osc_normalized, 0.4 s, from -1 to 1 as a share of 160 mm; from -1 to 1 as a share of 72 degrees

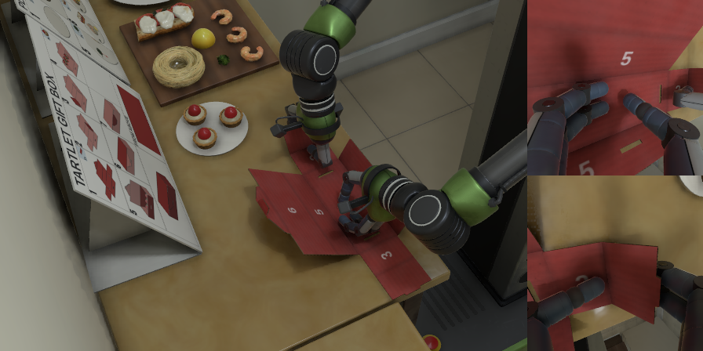R 329 -133 13, 0 -37 -93, 0 -93 37, 22, tips 0 -19 128, 12 21 131, -12 20 131. L 342 44 25, 22 -50 -84, -13 -86 48, 15, tips 0 17 145, 12 -16 147, -12 -14 145. Base. Camera 723 640 1014, -23 -58 -78, -90 44 -7

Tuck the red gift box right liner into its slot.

[0.002, 0.034, -0.016, -0.049, 0.006, 0.000, 0.79, 0.000, 0.042, -0.027, 0.000, -0.032, -0.015, 0.000, -0.028, -0.014, 0.000, 0.000, 0.000, 0.000, 0.000, 0.000, 0.39, 0.000, 0.000, 0.000, 0.000, 0.000, 0.000, 0.000, 0.000, 0.000, 0.000, 0.000, 0.000]
